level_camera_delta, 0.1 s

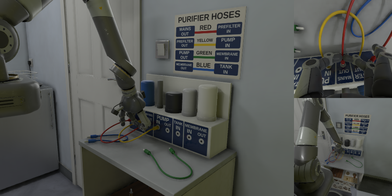R -30 333 958, 22 92 32, -63 -12 77, 1, tips 0 -14 159, 30 95 176, 0 10 161, -30 94 176. Camera 394, 0 21 98, 100 0 0

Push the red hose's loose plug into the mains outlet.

R503502503500501500499t500508496i500500500m500488493
